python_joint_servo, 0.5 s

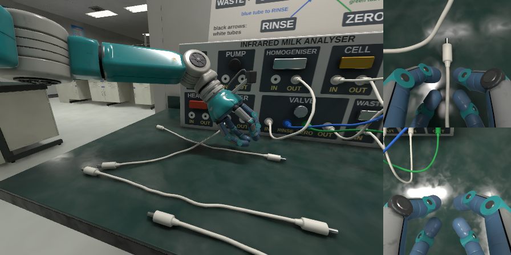R joints 80 102 -58 130 -95 70 9, 448 -368 230, 57 0 -82, -57 -71 -40, 22, tips 0 -18 123, 18 0 123, 0 18 123, -18 0 123. L joints 75 35 -67 71 -64 59 -104, 540 12 48, -9 -70 -71, -76 -41 50, 22, tips 0 17 124, 18 0 123, 0 -18 123, -18 0 123. Torso joints 340. Base. Head 19 19. Camera 166 30 192, 89 31 -33, 32 -95 0
right.servo_j([1.399, 1.776, -1.004, 2.272, -1.657, 1.222, 0.152])
right.gripper.move(0.022)
right.move_thumb(0.000, -0.018, 0.123)
right.move_index(0.018, 0.000, 0.123)
right.move_middle(0.000, 0.018, 0.123)
right.move_ring(-0.018, 0.000, 0.123)
left.servo_j([1.314, 0.602, -1.171, 1.234, -1.120, 1.021, -1.822])
left.gripper.move(0.022)
left.move_thumb(0.000, 0.017, 0.124)
left.move_index(0.018, 0.000, 0.123)
left.move_middle(0.000, -0.018, 0.123)
left.move_ring(-0.018, 0.000, 0.123)
torso.move(0.340)
base.move(0.000, 0.000, 0.000)
head.move(0.331, 0.331)

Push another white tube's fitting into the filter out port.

right.gripper.move(0.023)
left.servo_j([1.300, 0.592, -1.179, 1.233, -1.132, 0.999, -1.818])
left.move_thumb(0.000, 0.017, 0.123)
